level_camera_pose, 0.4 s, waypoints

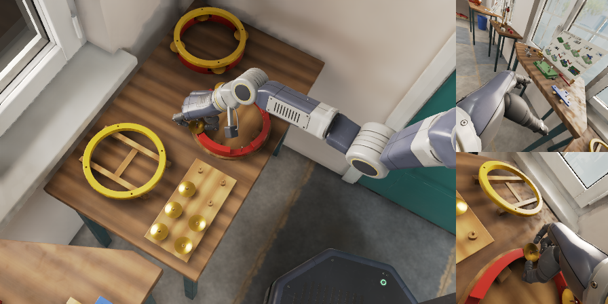R -7 1101 572, -2 100 0, -99 -2 12, 26, tips 16 19 107, 17 75 108, 6 45 64, -10 41 58, -22 41 52. L 31 808 -39, -65 50 57, 68 5 74, 96, tips 15 12 123, 21 -106 124, 4 -106 125, -13 -107 122, -28 -104 102. Base. Camera 1122, 6 91 42, 100 -7 0
R498775393498600500401498512026t500500500i500500500m500500500r500500500l500500500 L508702240435550557568505574096t500500500i500500500m500500500r500500500l500500500 B500500500

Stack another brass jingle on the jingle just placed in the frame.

R498775393498600500401498512031t499496501i499504500m500499509r500499507l500499505
